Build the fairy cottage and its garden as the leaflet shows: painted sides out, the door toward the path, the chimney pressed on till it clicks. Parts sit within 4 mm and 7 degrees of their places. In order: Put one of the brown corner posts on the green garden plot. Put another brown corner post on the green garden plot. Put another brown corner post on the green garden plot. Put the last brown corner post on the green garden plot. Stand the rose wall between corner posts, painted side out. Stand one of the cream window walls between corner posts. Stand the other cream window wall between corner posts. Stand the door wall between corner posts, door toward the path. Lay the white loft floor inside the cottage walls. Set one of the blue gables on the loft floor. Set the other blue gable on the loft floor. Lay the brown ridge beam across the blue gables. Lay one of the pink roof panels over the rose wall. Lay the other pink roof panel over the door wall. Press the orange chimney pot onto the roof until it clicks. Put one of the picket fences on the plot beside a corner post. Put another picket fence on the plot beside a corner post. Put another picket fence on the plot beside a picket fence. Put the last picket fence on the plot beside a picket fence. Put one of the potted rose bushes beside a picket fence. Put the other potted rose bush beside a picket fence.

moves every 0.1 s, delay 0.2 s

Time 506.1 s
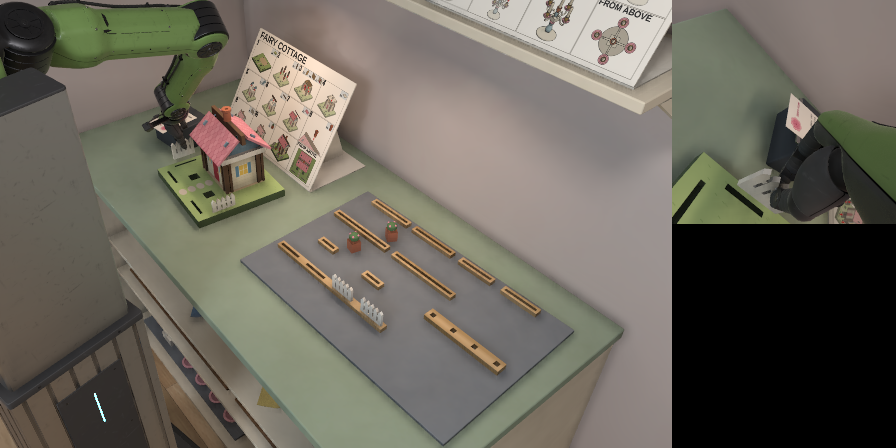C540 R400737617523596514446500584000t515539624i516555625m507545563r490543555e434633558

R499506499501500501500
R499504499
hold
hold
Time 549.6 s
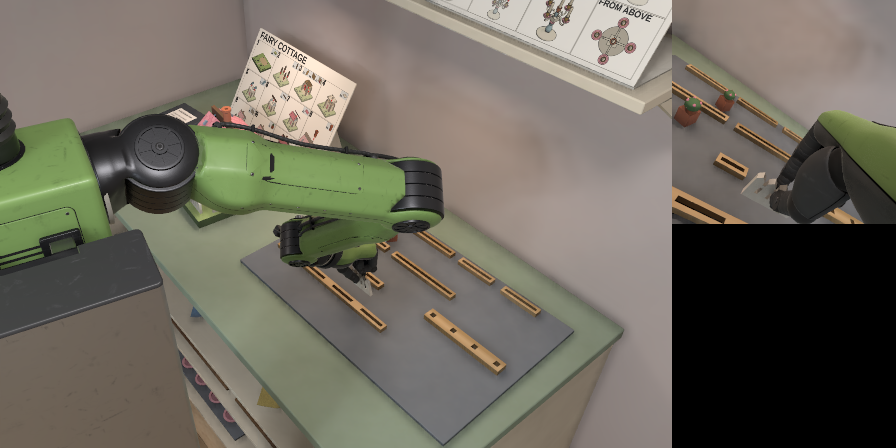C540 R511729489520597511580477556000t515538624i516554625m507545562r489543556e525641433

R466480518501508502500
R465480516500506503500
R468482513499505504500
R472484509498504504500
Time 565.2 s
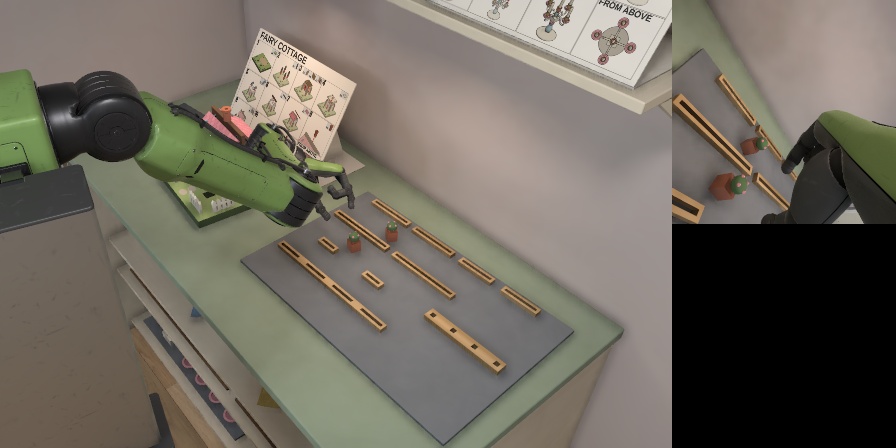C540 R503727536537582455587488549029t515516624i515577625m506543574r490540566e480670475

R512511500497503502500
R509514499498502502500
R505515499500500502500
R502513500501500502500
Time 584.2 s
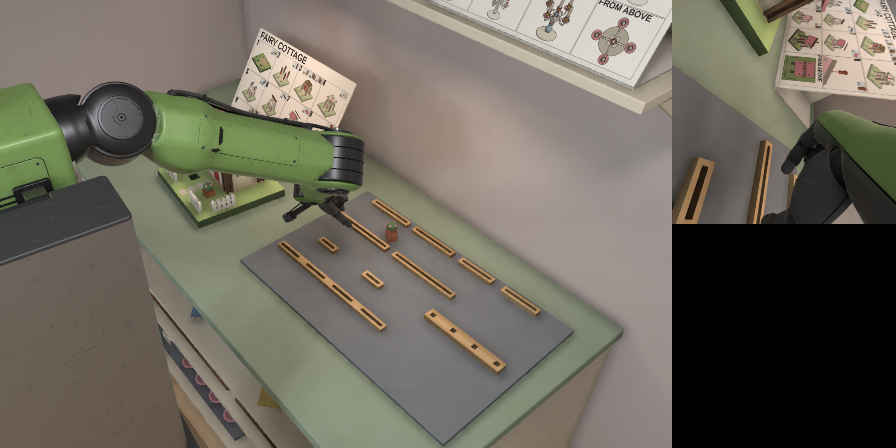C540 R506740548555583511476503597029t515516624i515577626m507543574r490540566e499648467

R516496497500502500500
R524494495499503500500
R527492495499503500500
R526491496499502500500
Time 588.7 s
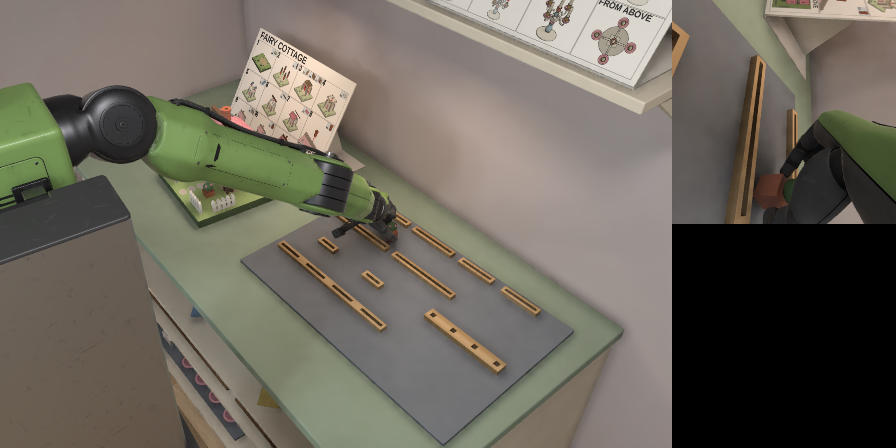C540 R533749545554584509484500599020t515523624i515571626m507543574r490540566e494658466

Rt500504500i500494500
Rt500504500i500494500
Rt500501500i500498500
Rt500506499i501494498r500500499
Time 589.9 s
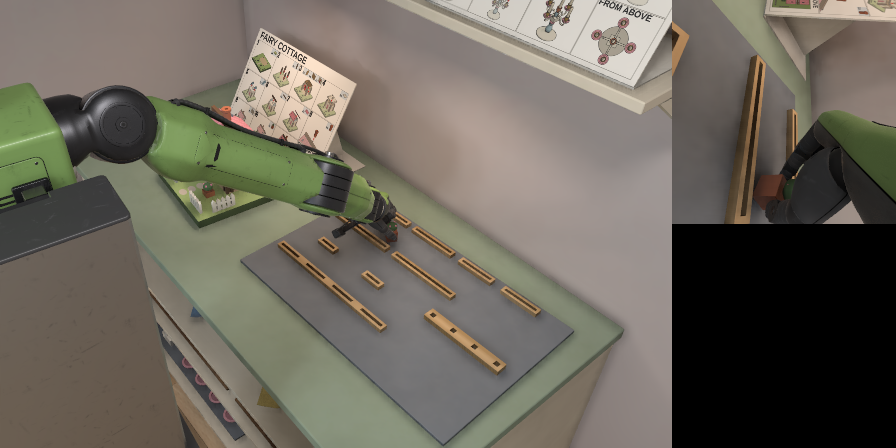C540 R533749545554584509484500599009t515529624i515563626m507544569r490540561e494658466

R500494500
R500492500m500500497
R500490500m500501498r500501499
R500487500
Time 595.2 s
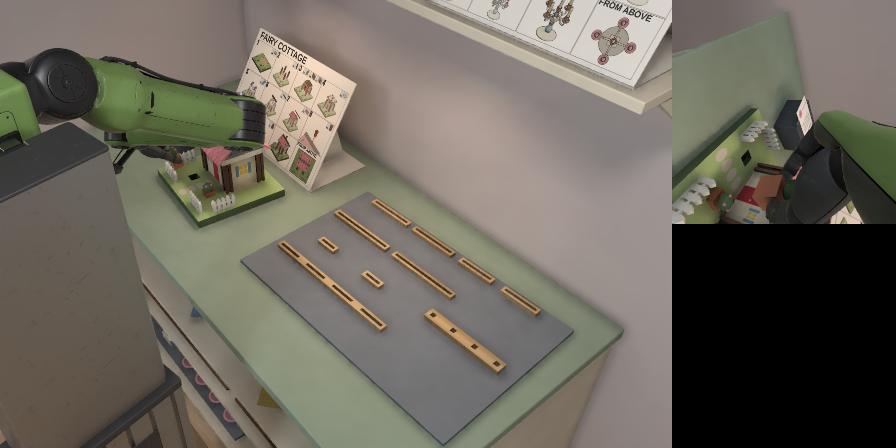C540 R406716571561572533442513580010t515528624i515562626m506545563r490544555e456657510

R500506513501501502500
R501509517501501503500
R501510518501501504500
R500510519501501504500
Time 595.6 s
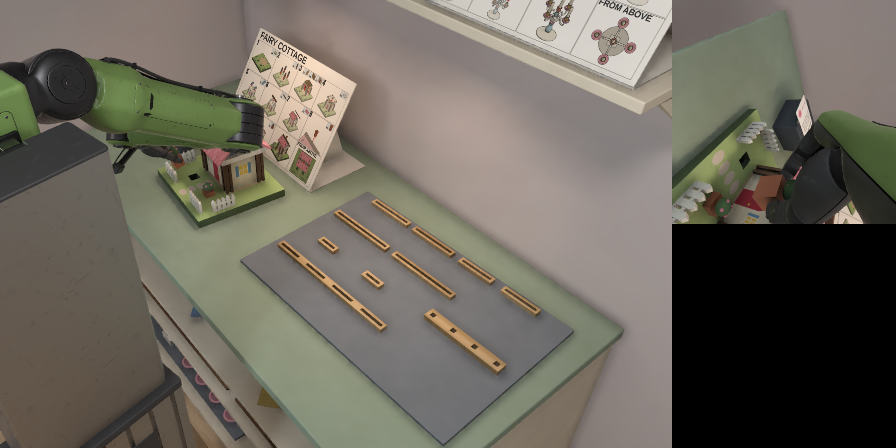C540 R405718575560573533442511581010t515528624i515562626m506545563r490544555e456658510

R500510519501501504500
R501509518501501504500
R502509517501501504500
R502509518501500504500
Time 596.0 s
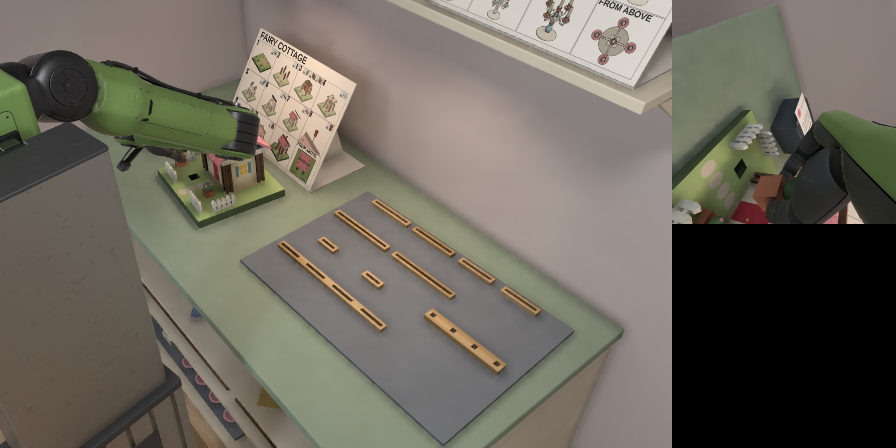C540 R405723583557576533443507582010t515528624i515562626m506545563r490544555e453661510

R501510517501500503500
R501510516501501503500
R502509516501501504500
R502509515501500504500
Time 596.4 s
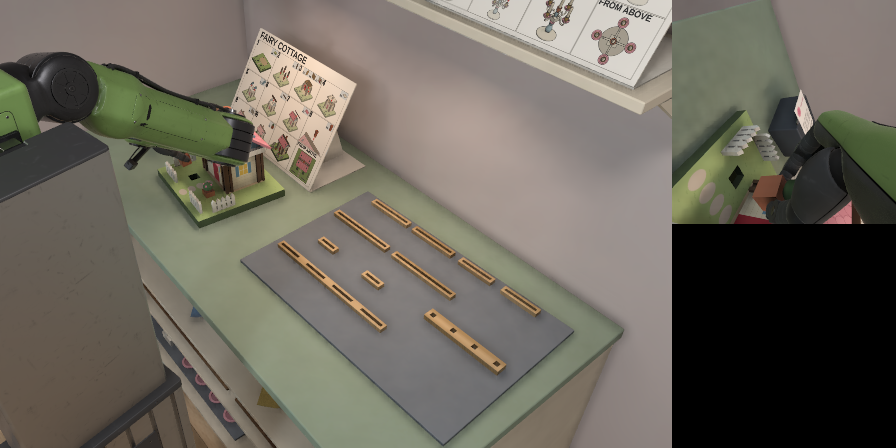C540 R406728590553578533444503583010t515528624i515562626m506545563r490544555e450665510

R502509514501500504500
R502510514501501504500
R501510514501501504500
R501511511501500503500
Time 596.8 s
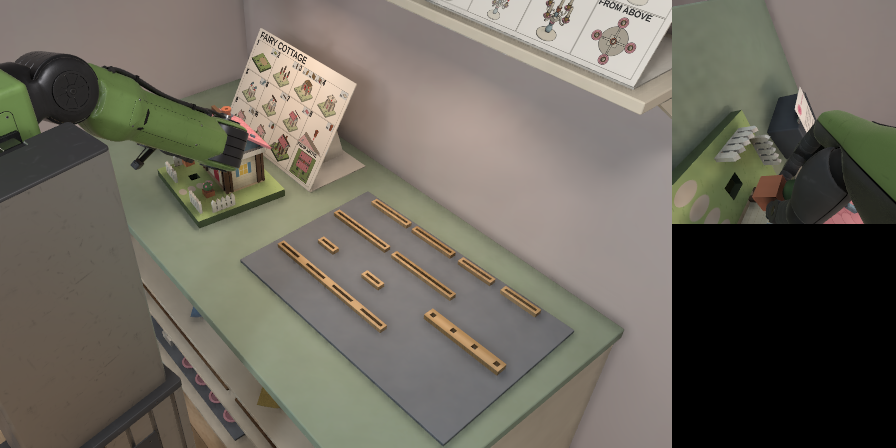C540 R407732596549580534445499583010t515528624i515562626m506545563r490544555e446668510

R501512509500500503500
R501514506
R501516503499500501500
R500514502499500501500t501513496i502486495
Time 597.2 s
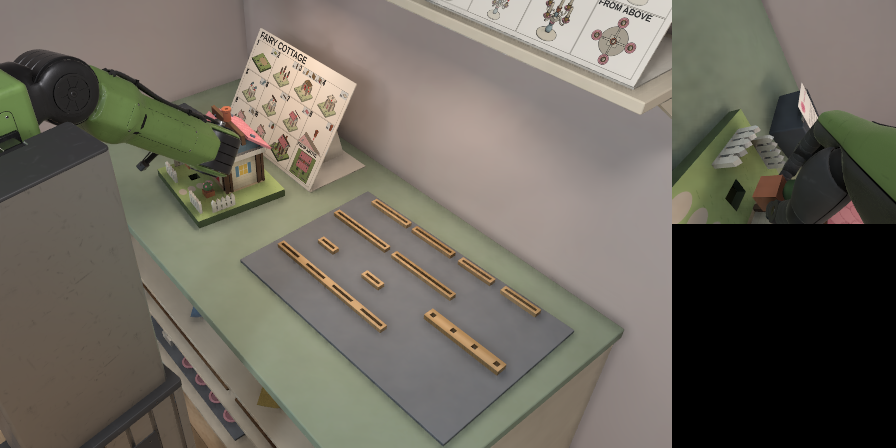C540 R407737601545583533445496584010t515528624i515562626m506545563r490544555e442671511

R500512501
R500507500
R500502499500500500500
hold
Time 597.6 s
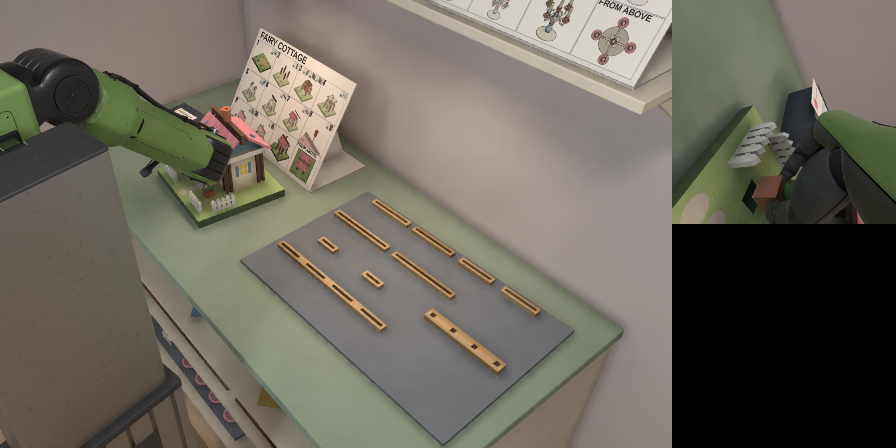C540 R407743601544584532445497584011t515528624i515562625m506545563r490544555e438674510

hold
R500500500
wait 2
R501500500
R501500500500501499500t502514497i502487496
R501501500
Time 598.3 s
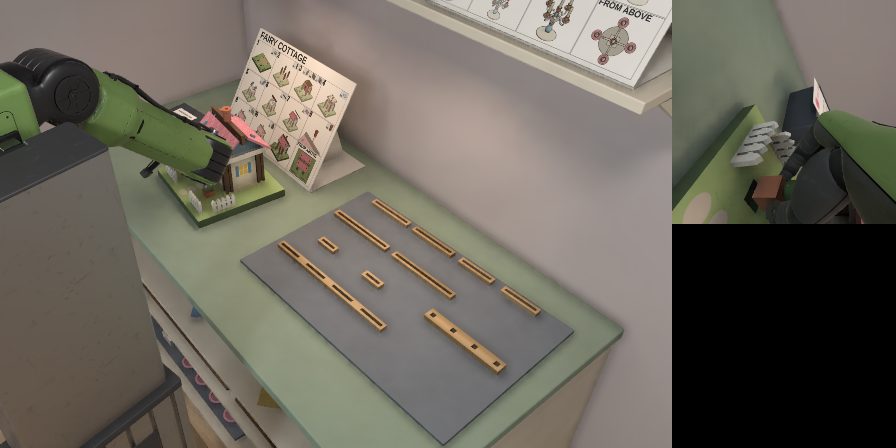C540 R407744601544584532445497584011t515528624i515562625m506545563r490544555e438675510

R500502500
R500504500500500500500
R500504500
R500504500500500500500
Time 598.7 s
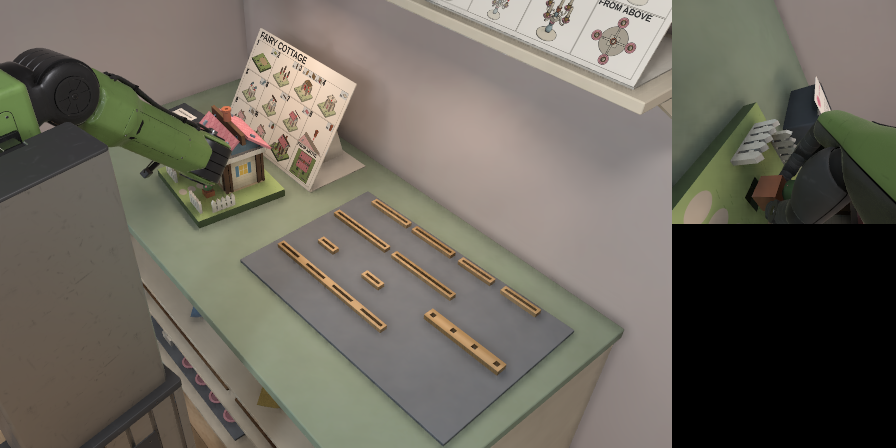C540 R407744601545584531446498584011t515528625i515562625m506545563r490544555e437675510

R500503500
R500503500500500500500
R500503500
R500503500
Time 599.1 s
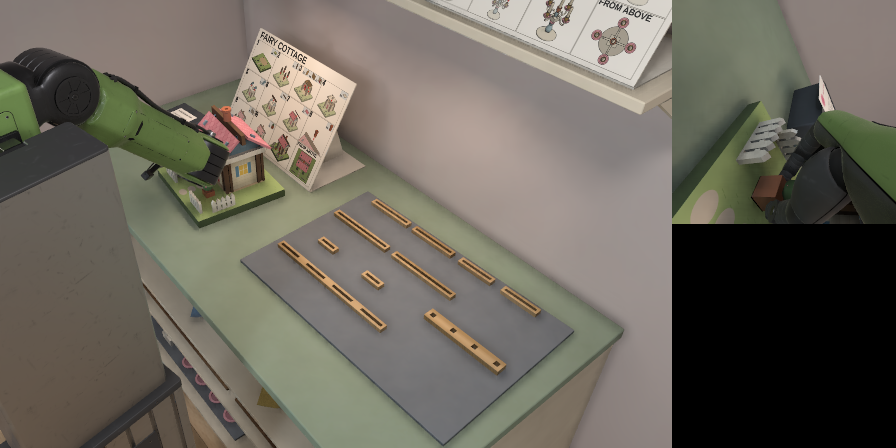C540 R408746601545584531446498584011t515528625i515562625m506545563r490544555e436676510

hold
R500500500500500500500
hold
hold
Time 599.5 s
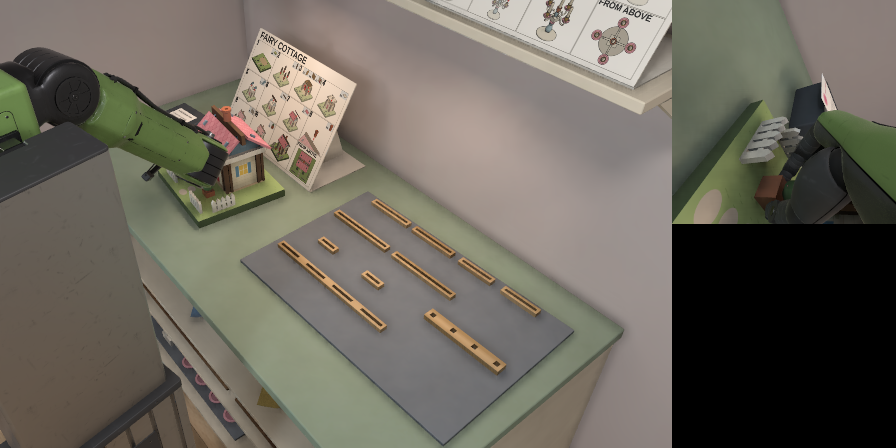C540 R408747602545584530446498584011t515528625i515562625m506545563r490544555e435676510

R499500500
R499500499500499499500
R499502499
R500503500500499500500
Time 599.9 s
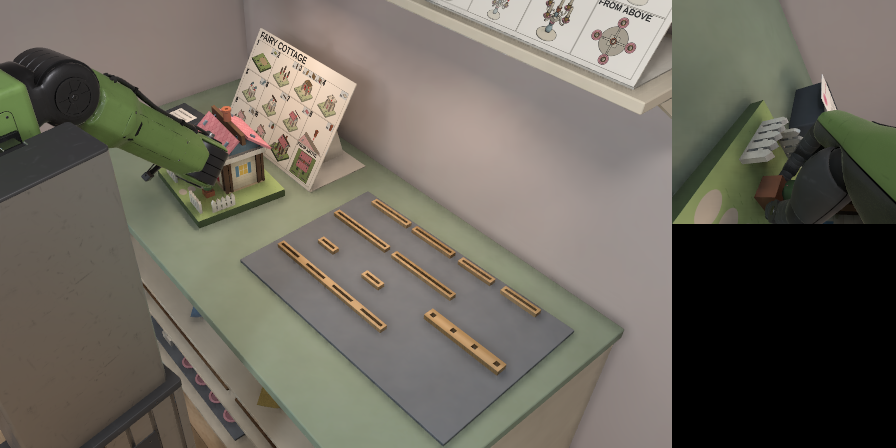C540 R407747601545584531446499584011t515528625i515562625m506545563r490544555e435676510

R500504500
R500504500
hold
hold
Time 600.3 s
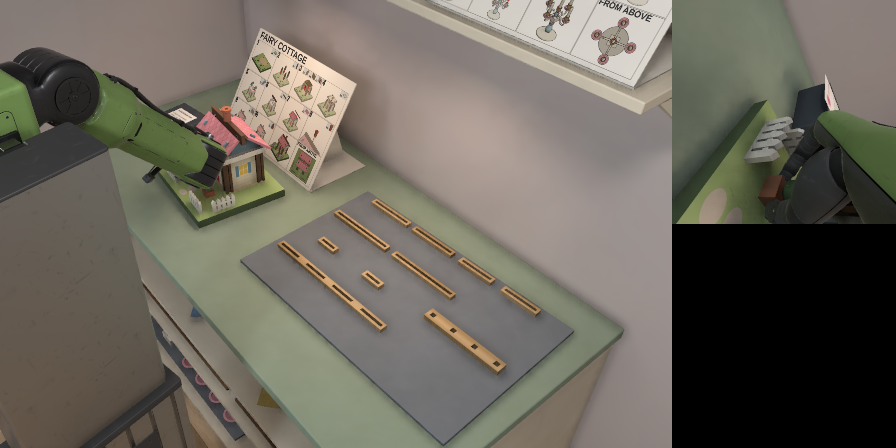C540 R407748601545584531444499583011t515528625i515562625m506545563r490544555e435677510

R500500499500500500500
hold
Rt501510497i501490497
Rt500503499i500497499
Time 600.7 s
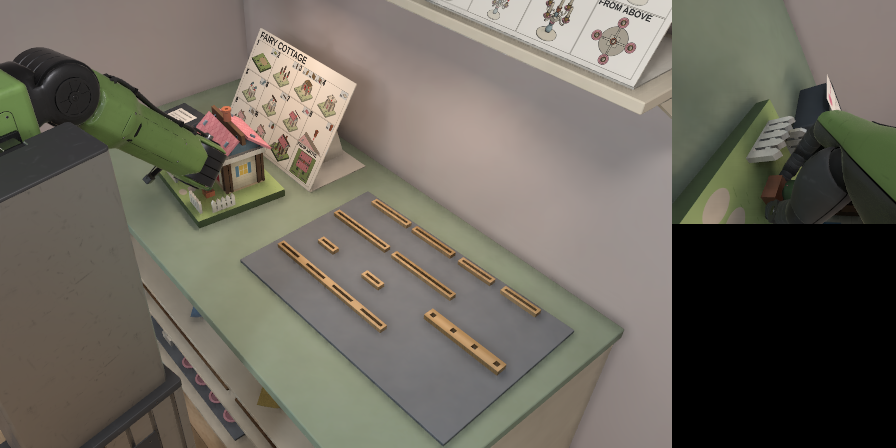C540 R408749601545584531444499583011t515528625i515562625m506545563r490544555e435677509

Rt500499500i500501500
Rt500498500i500502500
Rt500497500i500503500
Rt500496500i500504500
Rt500494500i500508500m500498504r500498504
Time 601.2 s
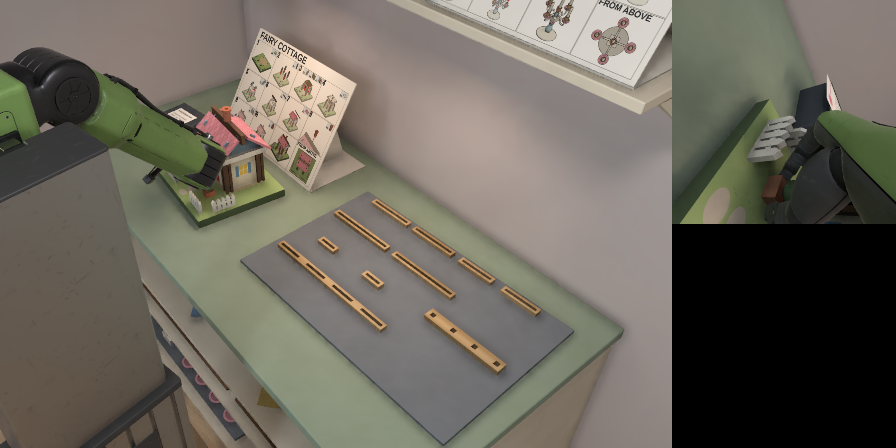C540 R408749601545584531444499583014t515526625i515564626m506545563r490544555e435677509

Rt500496500m500499504r500497506
Rt500498500m500498507r500498507
Rm500499507r500499506
R499499500m500500506
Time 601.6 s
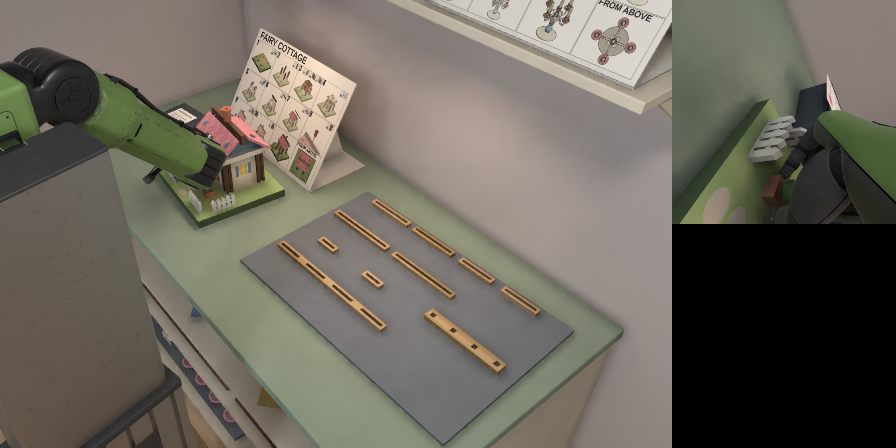C540 R408749601545584531444499583022t515521625i515571626m506544566r490541559e435677509

R499494500m500500502r500500502
R500488500501500499500m500501502r500500501
R501483500502501499500r500500501
R500480500
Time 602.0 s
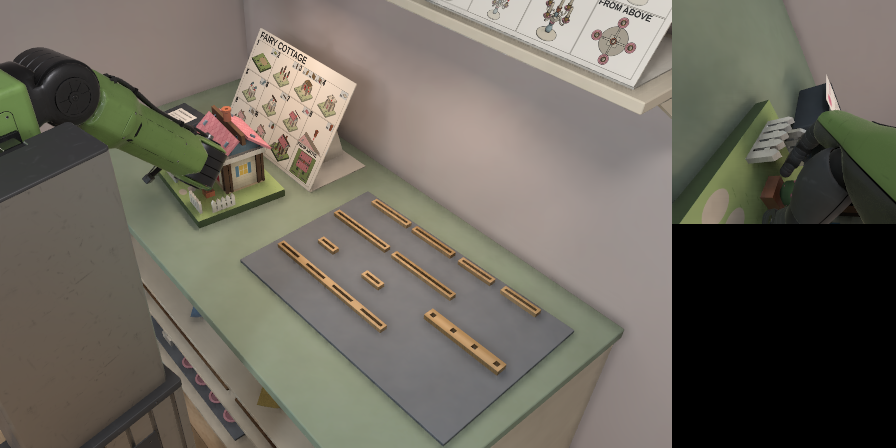C540 R407748601545584531445499583023t515520625i515573626m506543573r490540565e435676509

R499479499502500499500
R499478497502500499500t500497500i500504500
R499479493501500498500t500488500i500512500
R498479488500500496500i500512500
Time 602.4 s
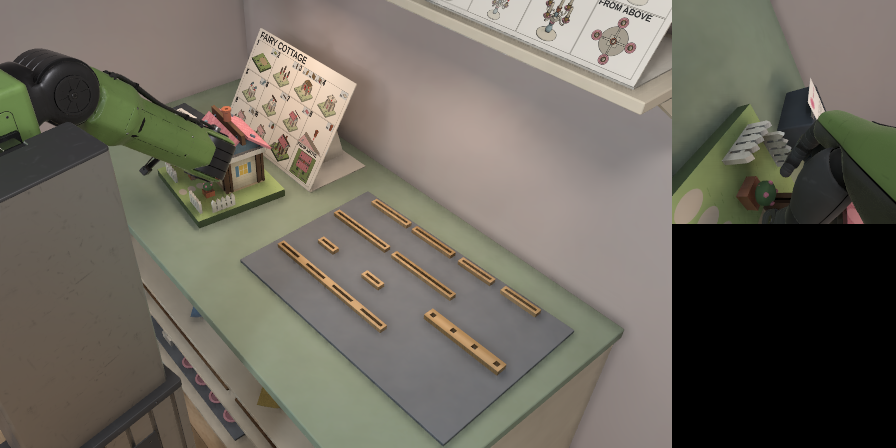C540 R407740601546582533445497583023t515520625i515573626m506544574r490540566e440673510

R497477481500500493500
R496474475499500492500
R496472470499500492500
R496473467499499492500
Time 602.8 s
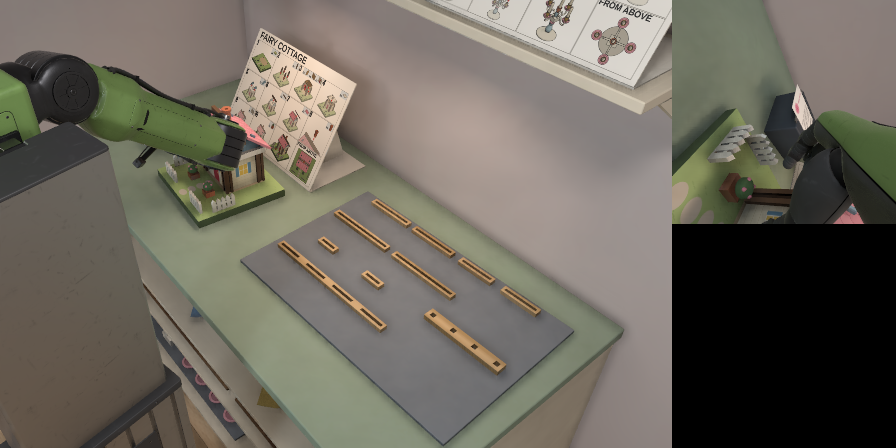C540 R407730596550579534445500583040t515509625i515585626m506544574r490540566e446667511

R497477468499499492500
R498481472499500493500
R498486479499500495500
R498491485499500497500
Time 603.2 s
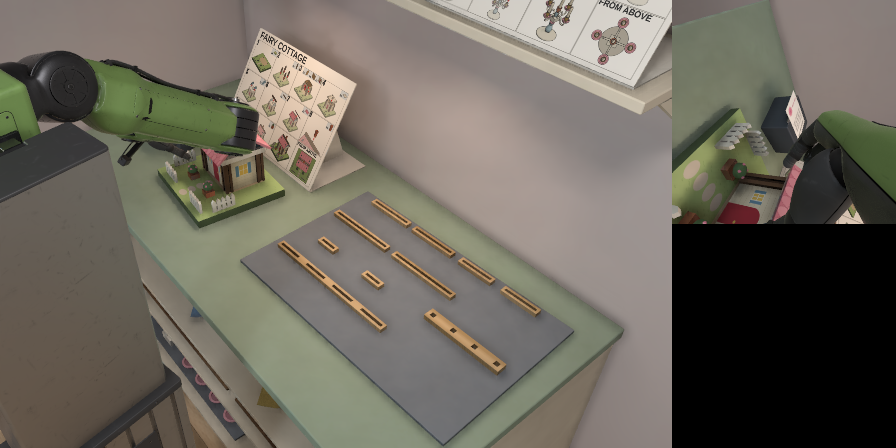C540 R406719583559573534444506583042t515508625i515586626m506544574r490540566e453659512

R499496492
R500499497
hold
hold
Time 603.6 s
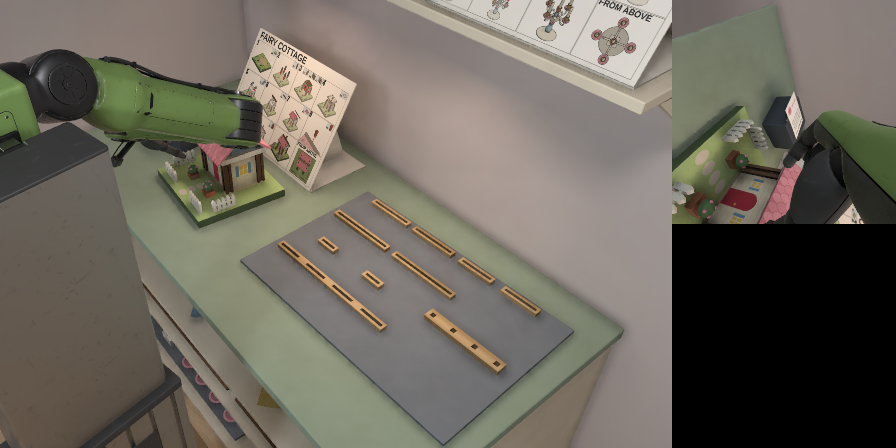C540 R405714577562571534444510582042t515508625i515586626m506544574r490540566e455657512

hold
hold
hold
hold
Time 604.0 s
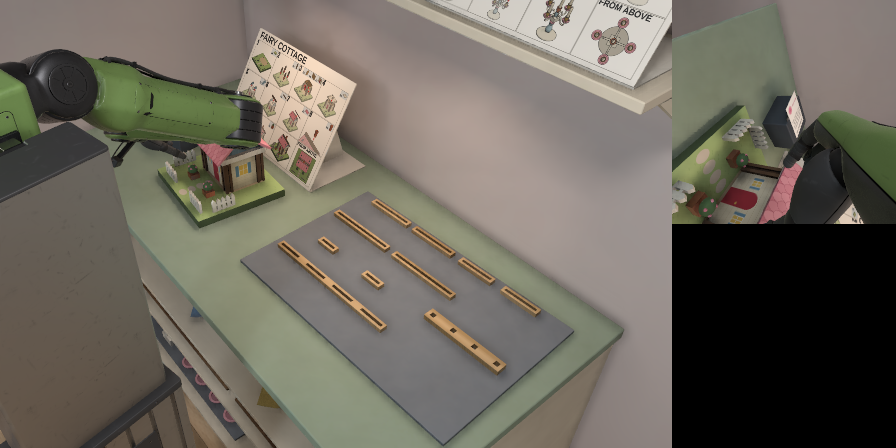C540 R405714577562571533444510583042t515508625i515586626m506544574r490540566e455657512

hold
hold
hold
hold
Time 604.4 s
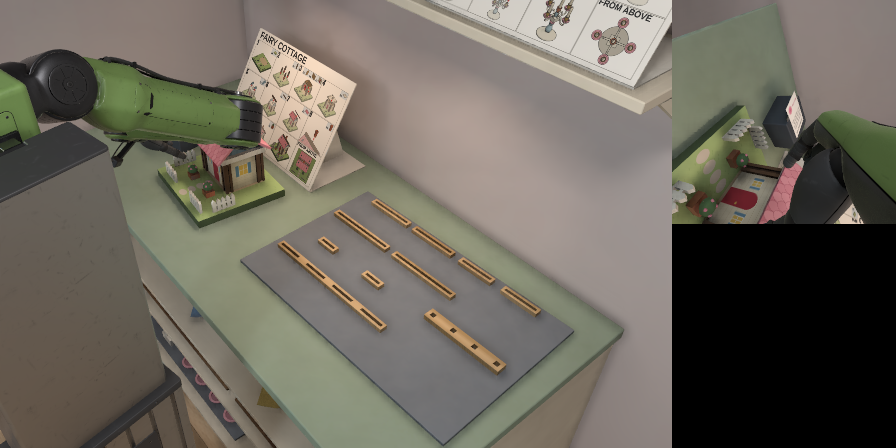C540 R405714577562571533444510583042t515508625i515586626m506544574r490540566e455657512

done
